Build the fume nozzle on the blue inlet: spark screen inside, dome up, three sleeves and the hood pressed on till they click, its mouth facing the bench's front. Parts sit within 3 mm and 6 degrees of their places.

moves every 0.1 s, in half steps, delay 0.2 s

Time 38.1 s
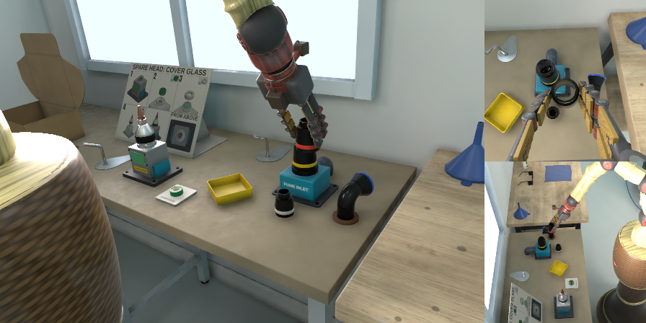C525 R526576452530585543582499443051e453429399

R500492579502488501500
R500506556503492499500
R499520530503496499500
R496522509
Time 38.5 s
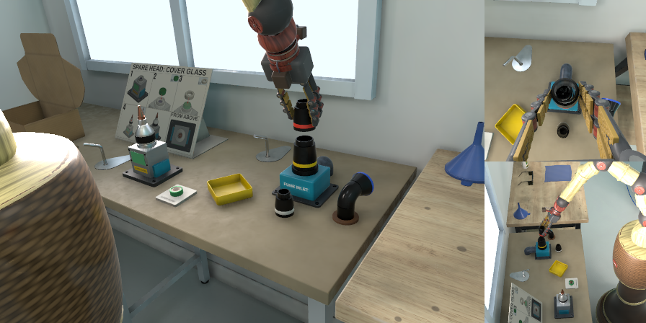C525 R527572470525586545587500452051e456427408

R496510500
R498498499
hold
R496498499
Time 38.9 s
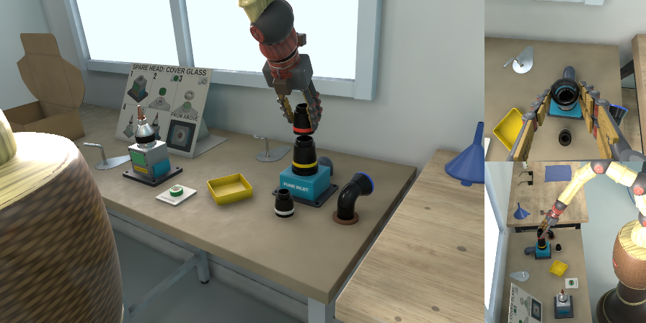C525 R527576473525585546588500453051e457431411

hold
hold
hold
R495496496
hold
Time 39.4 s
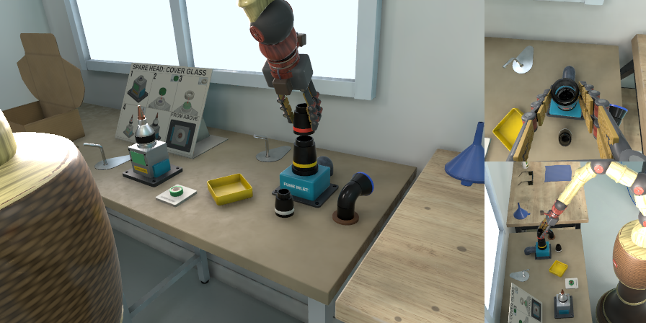C525 R527576473525585546588500453051e457431411

hold
hold
R497506501
R497514501
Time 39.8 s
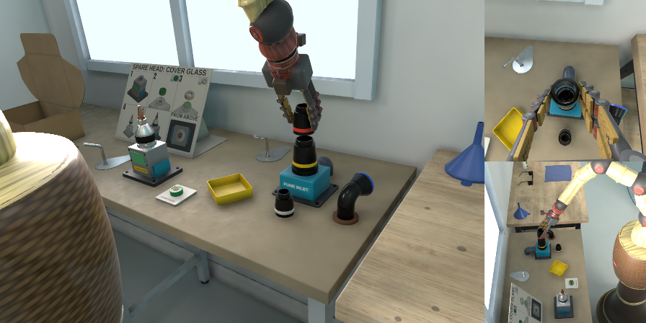C525 R527576473525585546588500453051e457431411

R497520501
R498518499
R496516499
R496516499
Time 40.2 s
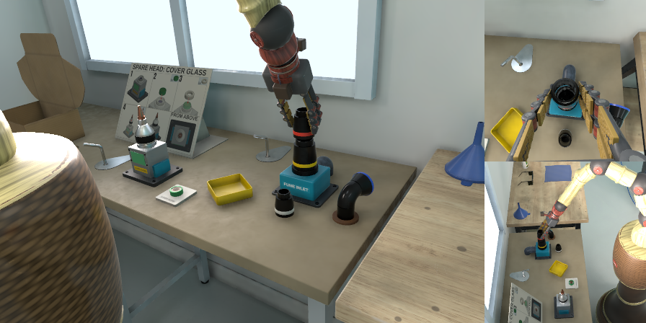C525 R527579473525585546588500453051e458433412

R496514499
R496516499
R496514499
R496520499
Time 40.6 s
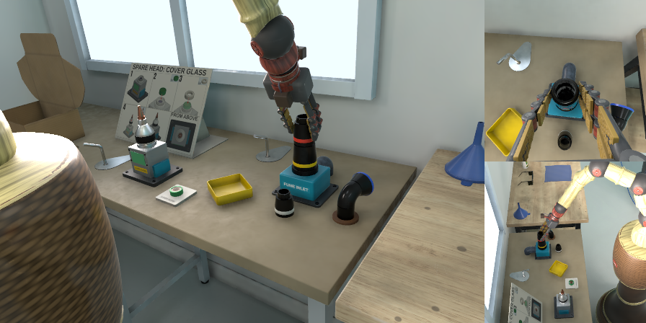C525 R527584473525585546588500453051e459437412

R496524499
R496530499
hold
hold
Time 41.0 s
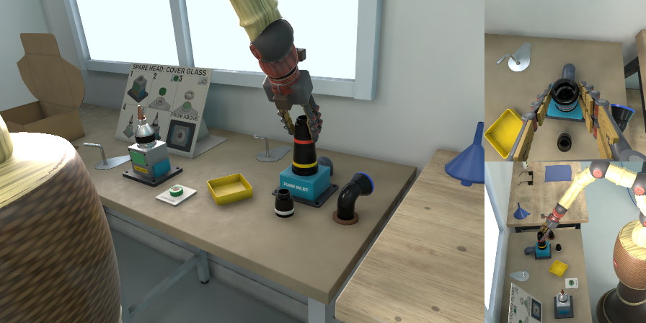C525 R527584473526584547588500453051e460438412

hold
hold
R496508499
R496500499
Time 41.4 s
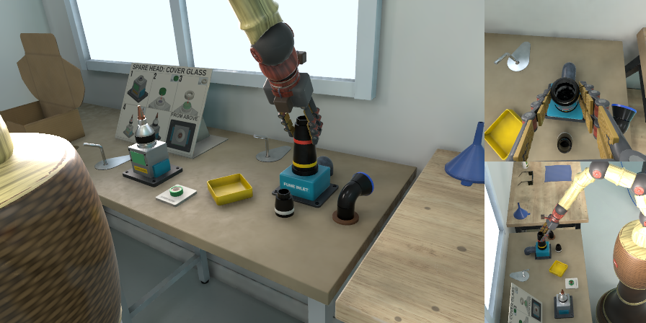C525 R527586473526584547588500452051e460439413

R496494499
R496490499
R496488499
hold
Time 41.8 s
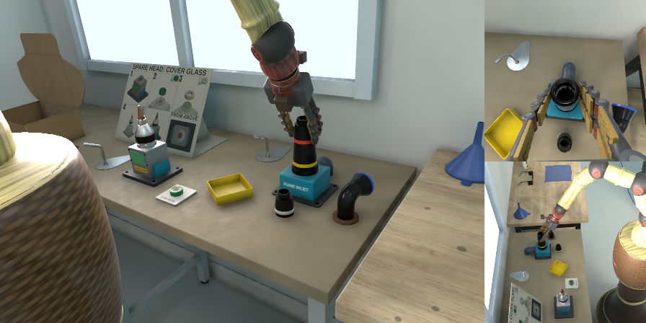C525 R527586473525585546588500452051e460438413

hold
R496488499500500500526
hold
hold
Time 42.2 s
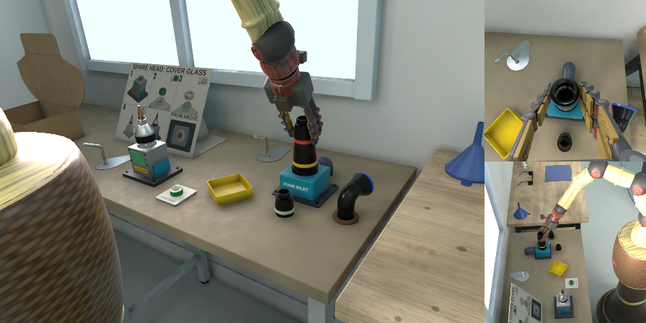C525 R527586473525585546588500452051e460438413

hold
hold
hold
hold
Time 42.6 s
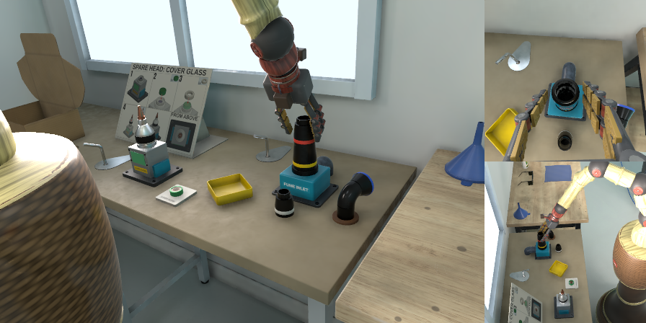C525 R527584473525585546588500452070e459437412

hold
R494488493
R490472488
R486452480
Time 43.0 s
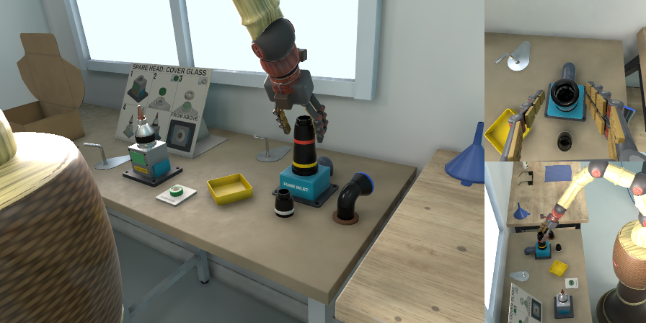C525 R527584473525585546588500452077e460437413

R483440472
R475450460
R467476447500502500500
R457514439500504500500
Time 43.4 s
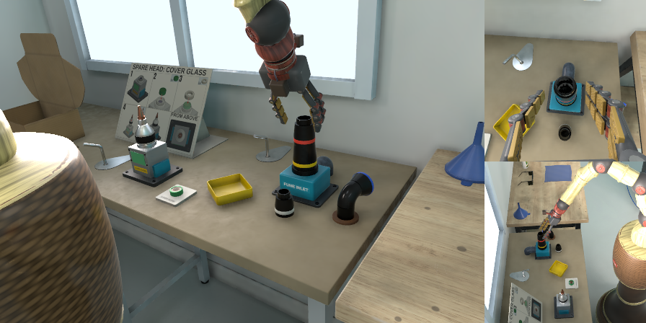C525 R525575469525585546588500452077e456430409

R457546439500506500500
R458568441500506500500
R461574444500506500500
R469572454500506500500
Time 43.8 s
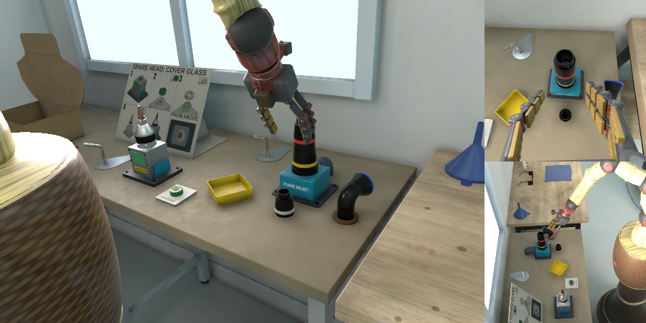C525 R517580457527585545586500449077e450429402

R475566465
R484560481
R495548496501502498500
R500532504
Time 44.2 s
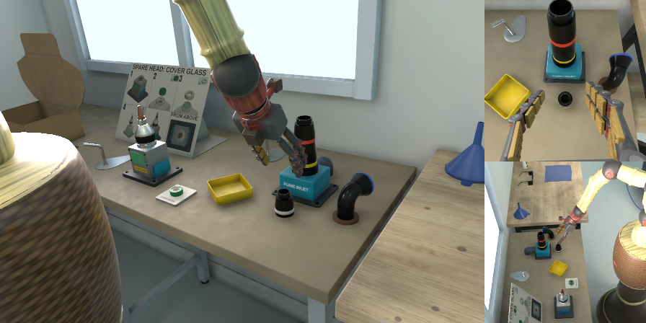C525 R511595448528585545585500447077e449441399

hold
R498498499
hold
hold
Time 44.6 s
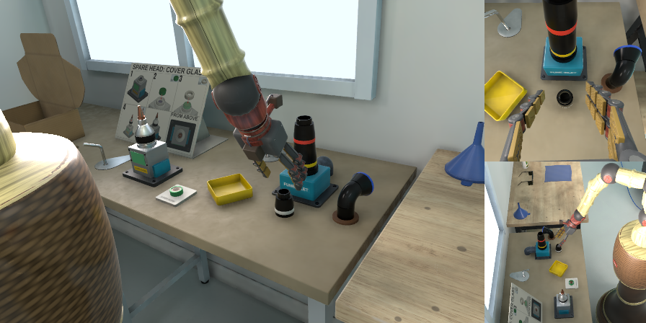C525 R511601449529584545584500446077e450448399

R496514500
R496534500
R496548500
R498546499
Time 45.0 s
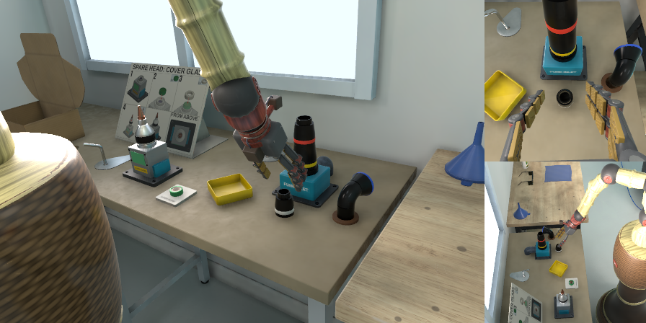C525 R511604449529585545584500446077e450449399

R496544499
R496538499
R496532499
R496522499
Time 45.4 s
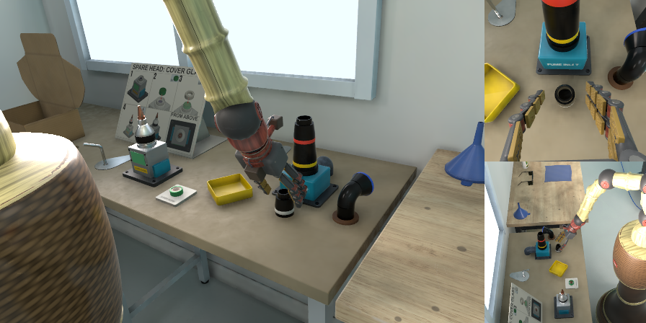C525 R511614449528585545584500446077e453458400

R496510499
R498500499
hold
hold
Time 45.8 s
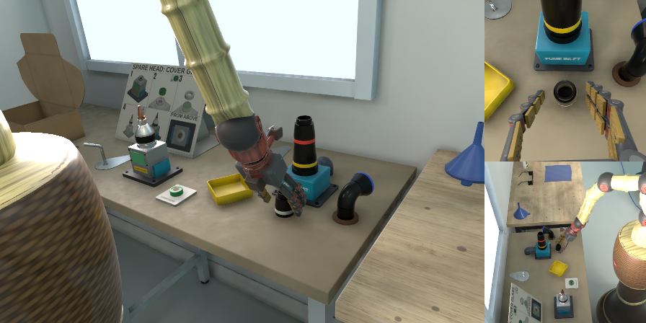C525 R511619449529585545584500446077e454463401

R498496499498500499460
R498498499498500499460
R498496499500500500460
R496496499
R496496499500500500460
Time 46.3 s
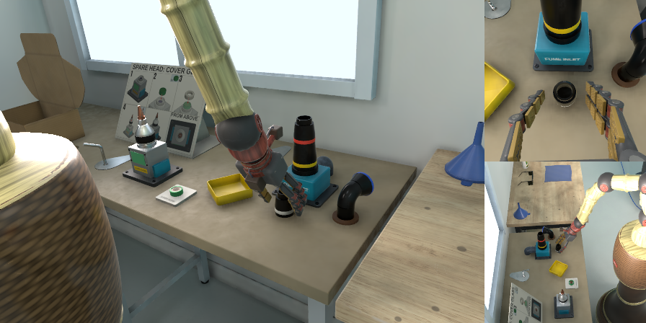C525 R511619449529585544584499446077e453463401

R496496499500500500460
R498496499500500500466
hold
hold
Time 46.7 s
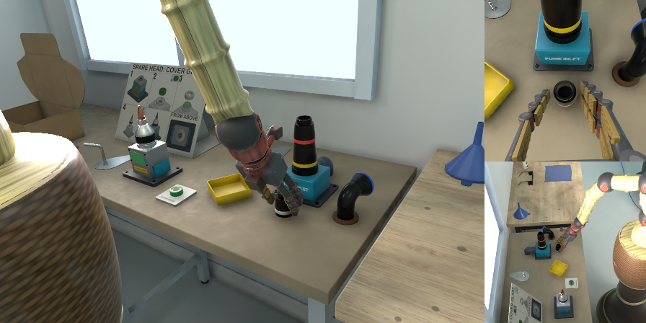C525 R511619449529585545584500446054e454463401

hold
hold
hold
R498494499
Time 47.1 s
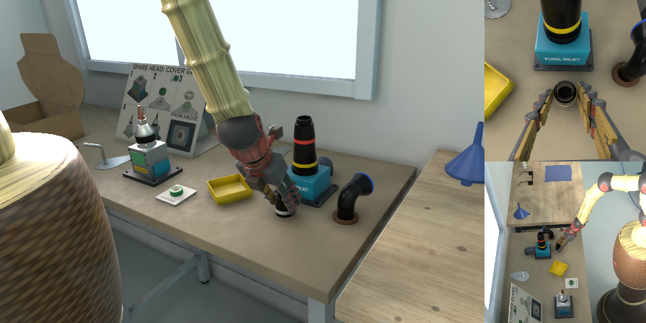C525 R511619449529585545584500446045e454463401

R498482499
R498464499
R497444501
R499430504
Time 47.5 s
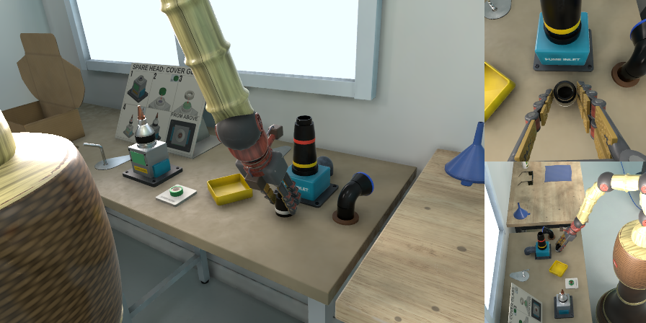C525 R511618449529585544584500446044e453462401

R503414508500498500500
R505402510500496500500
R506392513
R507388516501496503500
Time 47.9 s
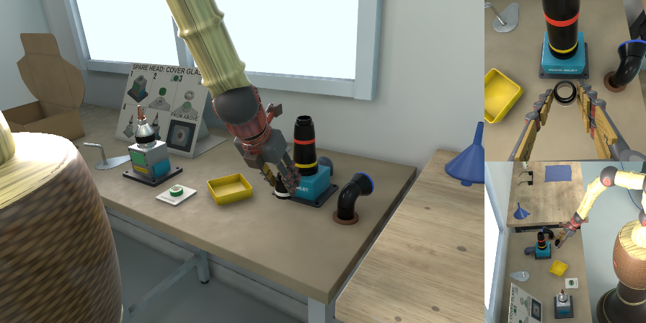C525 R511604450529585545584499446044e450451400

R508388518
R508388518500494500500
R510388519
R514392525499496502500
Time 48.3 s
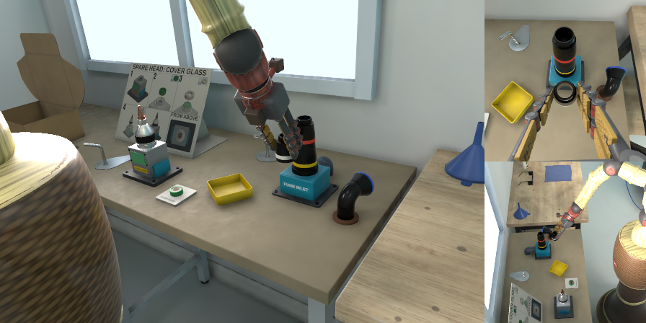C525 R514582453528585545585500448044e447432399

R528420545501496503500
R543450566
R549480574500496500500
R543494566
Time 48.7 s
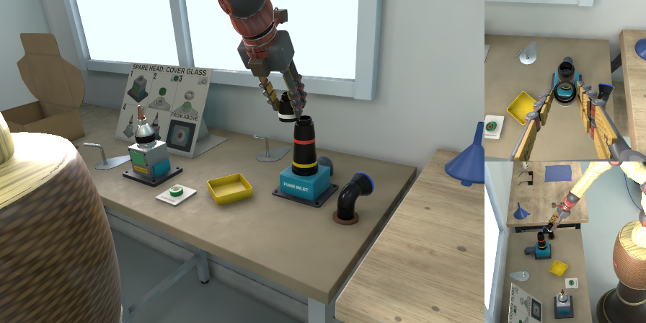C525 R518561459527585546587499450044e445416400

R525512540
R509522516503500499500
R497516501
R497502497
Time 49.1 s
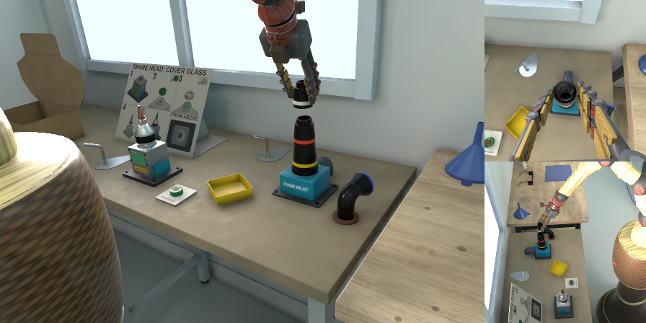C525 R527561472525585546588500452044e452419407

hold
hold
hold
hold
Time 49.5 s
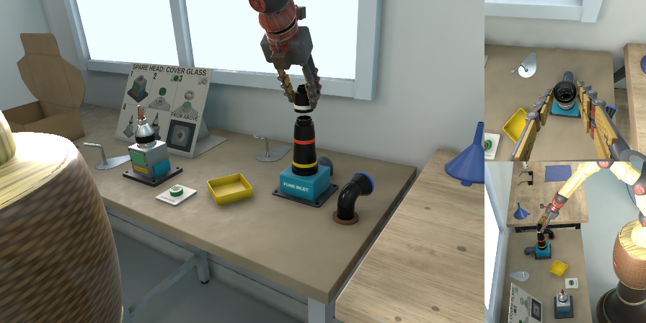C525 R527563472525585547588500452044e453421408

R496506500
R493514502
R495518502
R497518501
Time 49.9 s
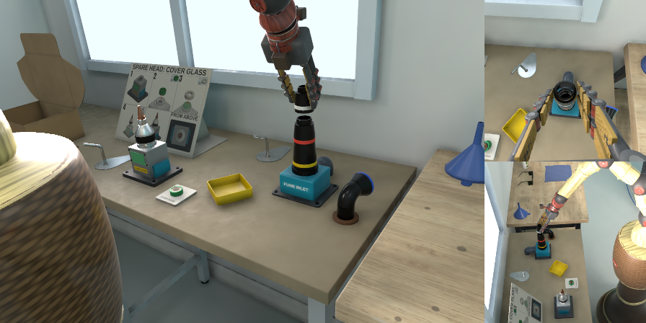C525 R527564473525585547588500452044e453422408

R496518500
R494520498
R496516499
R496518499
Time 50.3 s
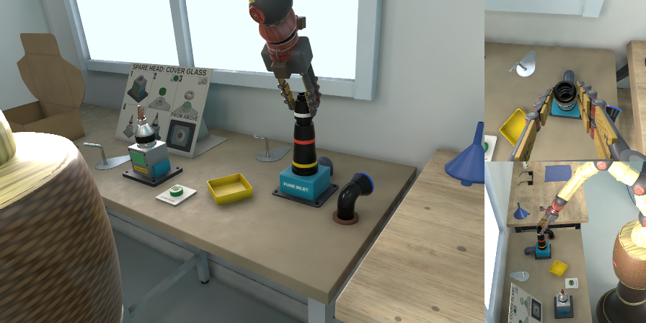C525 R527568473525585546588500452044e455425409

R496514500
R496520500
R496526500
R496530500
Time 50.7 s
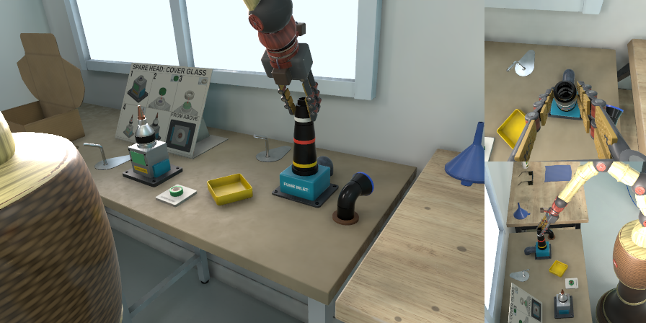C525 R527571473526584547588500452044e455427410

hold
R496528500
hold
hold
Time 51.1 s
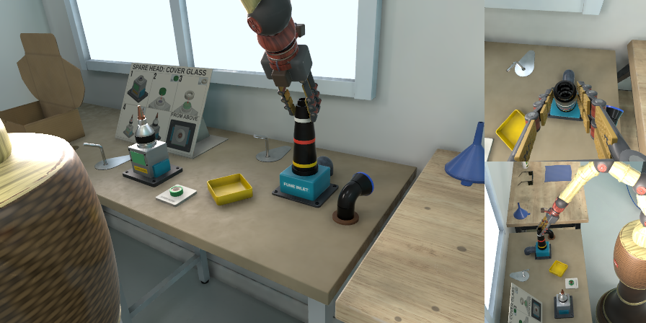C525 R527571473526584548588499452045e456429410

R496514500
R496500499
R496492499
R496488499
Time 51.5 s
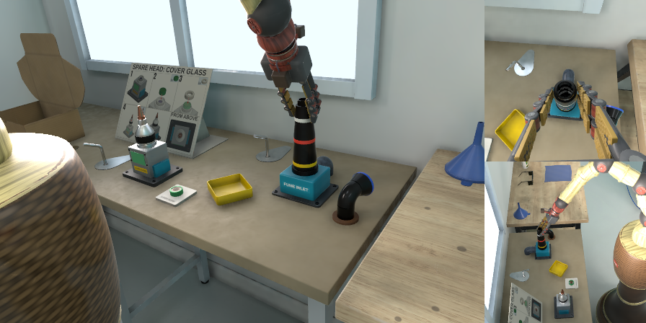C525 R527572473526584547588499452045e456429410

hold
R496486500
hold
hold
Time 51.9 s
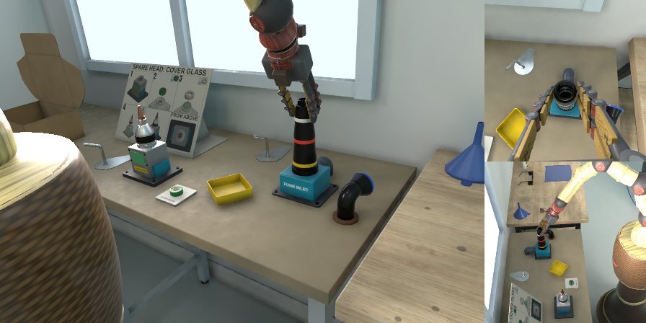C525 R527572473525585546588499452044e456427410

R496486499503500499526
hold
hold
hold
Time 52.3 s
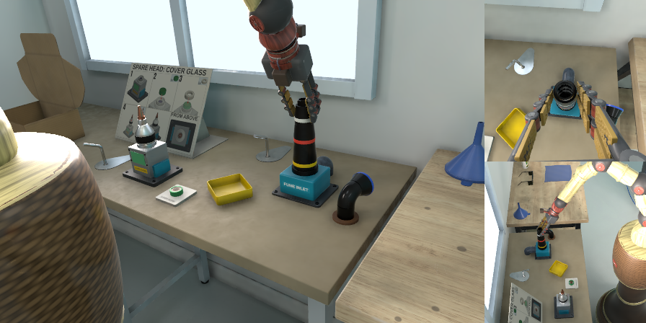C525 R527572473525585546588499453044e455427410

hold
hold
hold
hold
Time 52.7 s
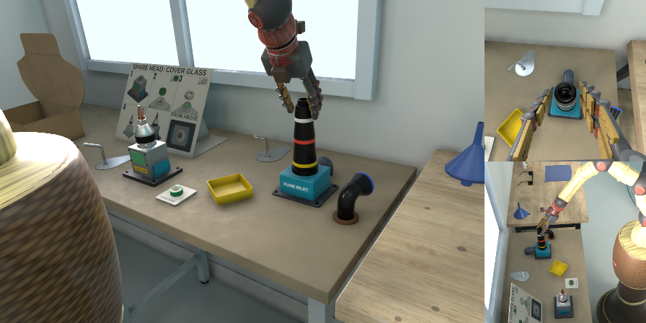C525 R527570473526585547588499452057e455426409

R496490494
R489470485
R486450475500500500500
R486440465499498502500
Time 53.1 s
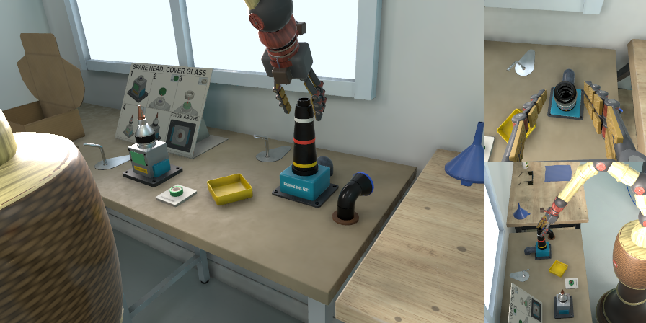C525 R527570473526585547588500452071e455426409

R492446465495488502497
R497464473487474506500
R502484479480462507500
R509494478476454508500
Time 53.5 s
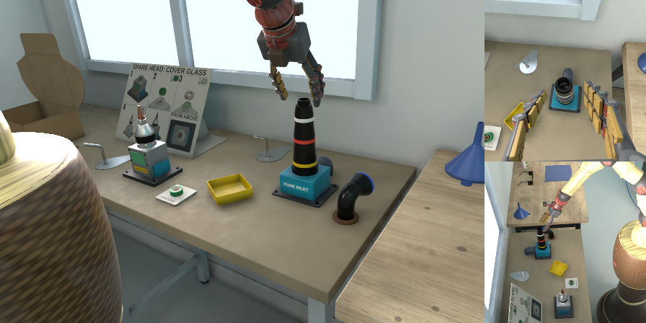C525 R525559467524585547589499455071e451418404

R513496473472448506500
R516498470471446504500
R517500468470446501500
R517504468469446497500
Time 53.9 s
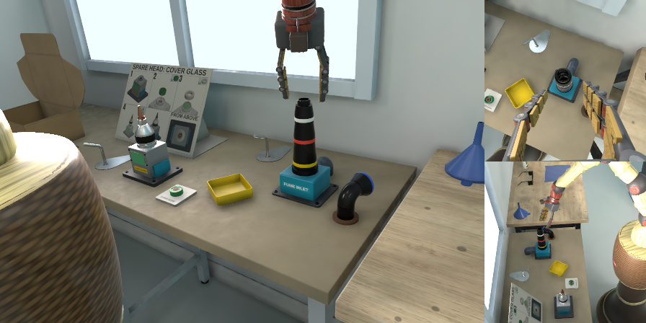C525 R527557462506593537599499486068e456417404

R518506470470446495500
R518512475471444491500
R517516477472442489500
R517522477479438488500
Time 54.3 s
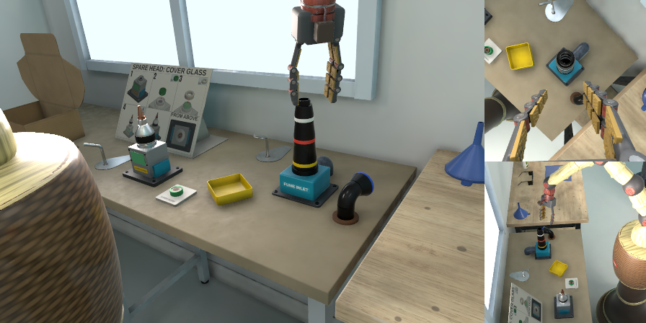C525 R531558456496598517597500525068e461422408

R517526477486436491500
R515532478491432495500
R515532478497428497500
R516534480499426497500
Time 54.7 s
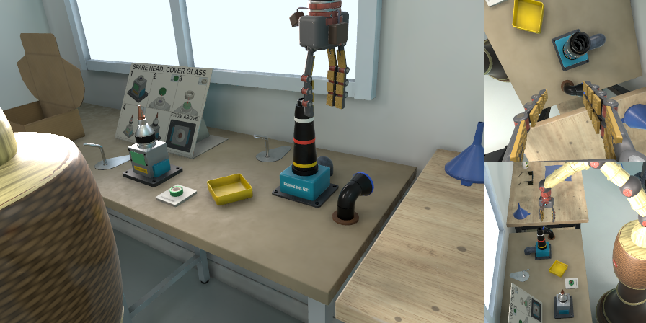C525 R536563451499600501577500564068e464426412

R514534480501428498500
R514534480499428497500
R513534482499428497500
R513534482498426499500
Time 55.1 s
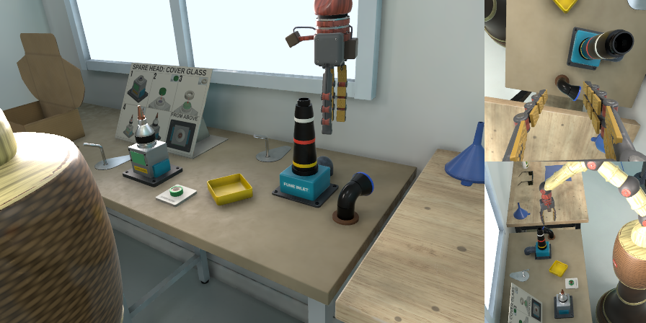C525 R539571447500600500534500594068e469431412

R513534482500428500500
R511536483500428500500
R508536484501430498500
R507534488501440498500
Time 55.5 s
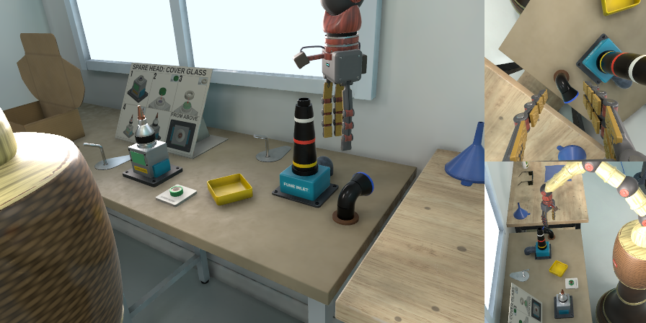C525 R543579444500600500481500598068e473436411

R506534490499452497500
R505536491499472497500
R502538494
R499522497
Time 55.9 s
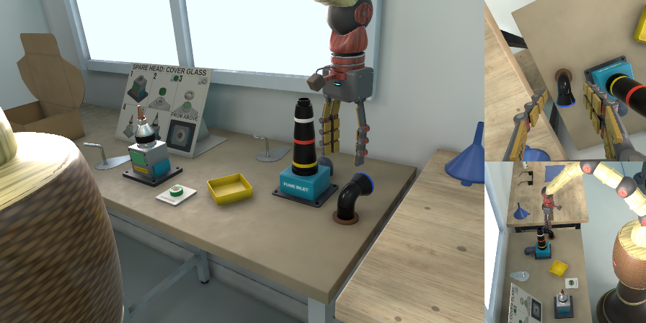C525 R545587441500600500440500580068e477442411

hold
hold
hold
R496512499
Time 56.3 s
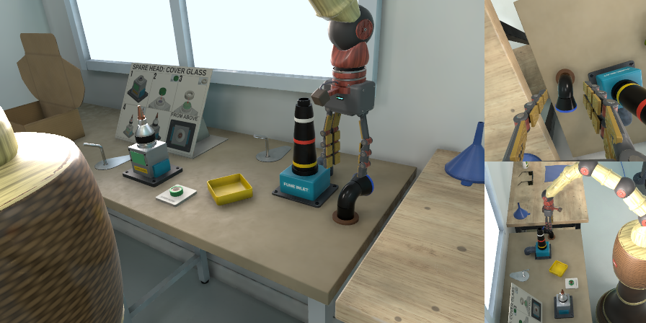C525 R546593441500600500437500578068e479446412

R498528499
R498540499
R502542501
R498548499
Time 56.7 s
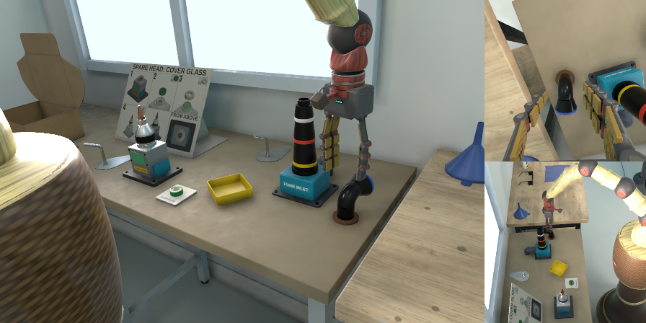C525 R546596440500600500437500578068e481448412

R498548499
R496546499
R498542499
R496538499
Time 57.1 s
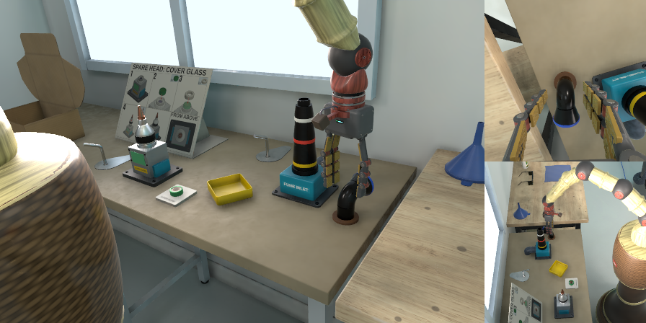C525 R546606441500600500437500578068e484455414

R498532499
R496524499
R496518499
R496508499
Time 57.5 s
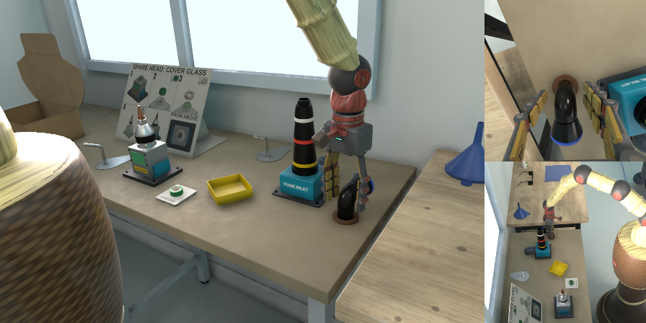C525 R546615441500600500437500578068e486462415

R498500499
hold
hold
hold
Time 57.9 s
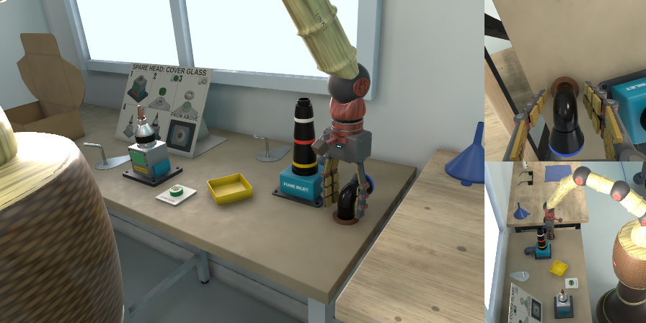C525 R546618441500600500437500578068e487464415

hold
R499496497500500500460
R499496497500500500460
R496496499500500500460
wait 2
R498496499500500500460
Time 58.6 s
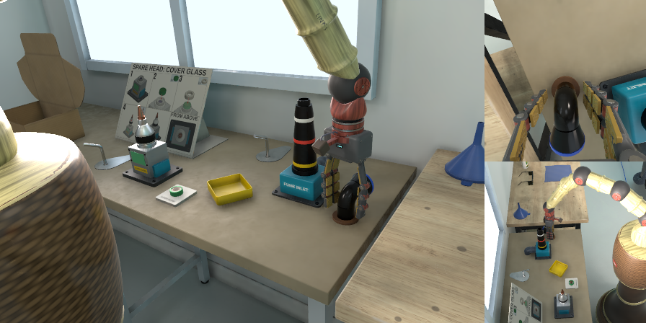C525 R546618441500600500437500578068e487465415

R498496499500500500462
hold
hold
hold
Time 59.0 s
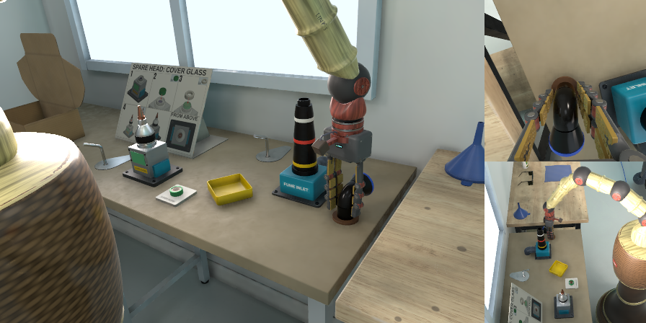C525 R546618441500600500437500578041e487465415

hold
hold
R498488499
R498472499
